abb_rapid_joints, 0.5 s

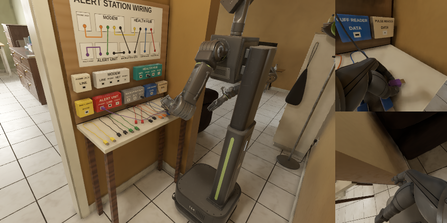R joints -50 42 0 109 97 -33 26, 208 -223 818, -3 94 -33, 70 -21 -68, 81, tips 13 -10 103, 18 89 104, 3 90 105, -11 90 102, -24 88 86. L joints -7 39 -32 106 64 -31 12, 361 93 833, -18 -65 -74, -96 26 0, 6, tips 12 -25 104, 13 -51 106, 5 -37 62, -8 -34 55, -18 -33 50. Torso joints 830. Base. Camera -367 1015 1386, 58 -68 -44, -74 -67 7
T_ROB_R: MoveAbsJ [-49.7,42.4,-0.4,108.6,96.7,-33.3,25.8], vmax, fine, tool0;
T_ROB_R: g_MoveTo 80.6;
T_ROB_R: Set_thumb [12.6,-10.3,103.3];
T_ROB_R: Set_index [17.7,89.0,104.3];
T_ROB_R: Set_middle [3.3,89.5,105.3];
T_ROB_R: Set_ring [-10.5,89.9,102.2];
T_ROB_R: Set_little [-23.7,87.9,85.8];
T_ROB_L: MoveAbsJ [-6.9,39.2,-32.2,105.5,64.3,-30.7,11.7], vmax, fine, tool0;
T_ROB_L: g_MoveTo 6.5;
T_ROB_L: Set_thumb [12.4,-24.8,104.3];
T_ROB_L: Set_index [12.9,-51.2,105.9];
T_ROB_L: Set_middle [5.1,-36.6,61.9];
T_ROB_L: Set_ring [-8.1,-34.0,55.3];
T_ROB_L: Set_little [-18.2,-33.1,50.2];
Set_torso [830.2];
Set_base [0.0,0.0,0.0];

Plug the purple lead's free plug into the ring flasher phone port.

T_ROB_L: MoveAbsJ [-7.8,40.5,-29.9,110.9,60.9,-33.8,17.3], vmax, fine, tool0;
T_ROB_L: g_MoveTo 0.0;
T_ROB_L: Set_thumb [15.3,-46.6,97.6];
T_ROB_L: Set_index [17.3,-28.4,96.7];
T_ROB_L: Set_middle [5.1,-36.6,58.9];
T_ROB_L: Set_ring [-8.1,-34.0,51.9];
T_ROB_L: Set_little [-17.2,-33.1,48.2];
